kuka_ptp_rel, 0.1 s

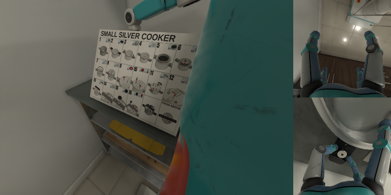R joints 59 70 -72 52 98 -74 -80, 497 -597 93, 0 -1 -100, 30 95 -1, 33, tips 0 -23 123, 95 0 109, 0 24 123, -94 0 110. L joints 63 82 -69 140 -95 80 -48, 300 297 167, 0 0 -100, -50 -87 0, 126, tips 0 73 123, 73 0 123, 0 -73 123, -73 0 123. Torso joints 506. Base. Head -60 38. Camera 119 -75 292, 39 -68 -62, -87 -50 0

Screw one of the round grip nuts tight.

R: PTP_REL {A1 0.29, A2 0.12, A3 -0.70, A4 0.04, A5 0.44, A6 0.28, A7 -7.94}
R: GRIP(32.4)
